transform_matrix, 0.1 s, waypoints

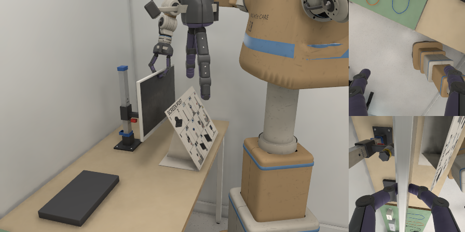R 375 -455 1140, 22 22 -95, -90 43 -11, 7, tips 0 -16 145, 0 8 145. L 351 347 1315, 0 0 -100, 0 -100 0, 126, tips 0 75 146, 0 -74 147. Base. Camera 449 862 1447, -10 -93 -36, -99 11 -3
right matrix: -0.383 -0.896 0.223 0.375 -0.877 0.429 0.218 -0.455 -0.291 -0.112 -0.950 1.140; gripper: 0.007; thumb: 0.000 -0.016 0.145; index: 0.000 0.008 0.145
left matrix: 1.000 0.000 -0.002 0.351 0.000 -1.000 0.000 0.347 -0.002 0.000 -1.000 1.315; gripper: 0.126; thumb: 0.000 0.075 0.146; index: 0.000 -0.074 0.147
base: 0.000 0.000 0.000

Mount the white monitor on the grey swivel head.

right matrix: -0.382 -0.896 0.224 0.375 -0.880 0.427 0.208 -0.455 -0.282 -0.118 -0.952 1.140; gripper: 0.000; thumb: 0.000 0.011 0.129; index: 0.000 -0.030 0.116
left matrix: 1.000 0.000 -0.001 0.351 0.000 -1.000 -0.001 0.347 -0.001 0.001 -1.000 1.315
